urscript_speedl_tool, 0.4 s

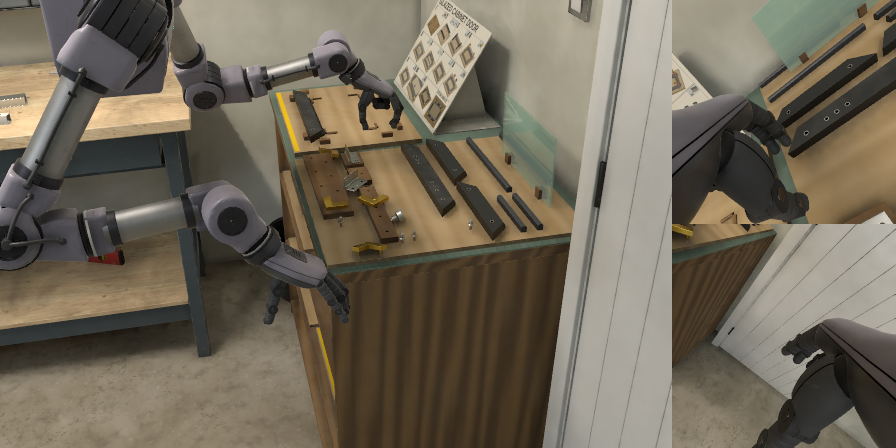R -81 750 995, 0 99 -10, 98 2 19, 96, tips 15 -12 123, 26 105 124, 5 106 125, -16 106 122, -40 102 103. L 78 745 1755, 0 100 0, -99 0 -17, 54, tips 15 -12 124, 24 -81 126, 5 -81 125, -11 -40 66, -27 -38 59. Base. Camera 843, -2 51 86, 100 4 0

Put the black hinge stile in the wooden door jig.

speedl(in_tool([0.000, 0.000, 0.000, 0.00, 0.00, 0.00]), a=5) # right
rq_move(0) # right
set_thumb([0.000, 0.000, 0.000]) # right
set_index([0.000, 0.000, 0.000]) # right
set_middle([0.000, 0.000, 0.000]) # right
set_ring([0.000, 0.000, 0.000]) # right
set_little([0.000, 0.000, 0.000]) # right
speedl(in_tool([0.214, -0.108, 0.025, 0.00, 0.00, 0.00]), a=5) # left
rq_move(111) # left
set_thumb([0.000, 0.000, 0.000]) # left
set_index([0.000, 0.000, 0.000]) # left
set_middle([0.000, 0.000, 0.000]) # left
set_ring([0.000, 0.000, 0.000]) # left
set_little([0.000, 0.000, 0.000]) # left
set_base([0.000, 0.000, 0.000])
